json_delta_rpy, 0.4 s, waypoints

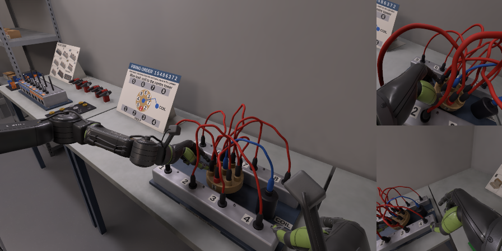R 424 -456 281, 48 59 -65, 78 -63 1, 32, tips 15 14 124, 15 79 125, 7 43 74, -10 40 66, -22 40 59. L 601 -147 135, 44 -66 -62, -83 -56 0, 12, tips 15 -28 124, 15 -66 126, 6 -44 74, -10 -40 66, -21 -39 59. Base. Camera 141 -473 602, 65 57 -50, 65 -76 -2

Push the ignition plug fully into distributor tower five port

{"right": {"position": {"x": 0.0, "y": 0.2, "z": 0.2}, "grip": 0.34, "thumb": {"thumb_x": 0.1, "thumb_y": -0.3, "thumb_z": -0.2}, "index": {"index_x": 0.1, "index_y": 0.5, "index_z": -0.2}, "middle": {"middle_x": 0.0, "middle_y": 0.1, "middle_z": -0.4}, "ring": {"ring_x": 0.0, "ring_y": 0.0, "ring_z": 0.2}, "little": {"little_x": 0.2, "little_y": 0.0, "little_z": 0.0}}, "left": {"position": {"x": 5.4, "y": -9.6, "z": -4.1}, "rotation": {"roll": 0.1, "pitch": -0.1, "yaw": 0.1}, "grip": 0.00, "thumb": {"thumb_x": 0.1, "thumb_y": -9.8, "thumb_z": -0.9}, "index": {"index_x": 1.8, "index_y": 12.6, "index_z": -1.6}, "middle": {"middle_x": -0.1, "middle_y": -0.1, "middle_z": 0.2}, "ring": {"ring_x": -0.1, "ring_y": 0.1, "ring_z": -0.8}, "little": {"little_x": 0.3, "little_y": 0.1, "little_z": 0.1}}}
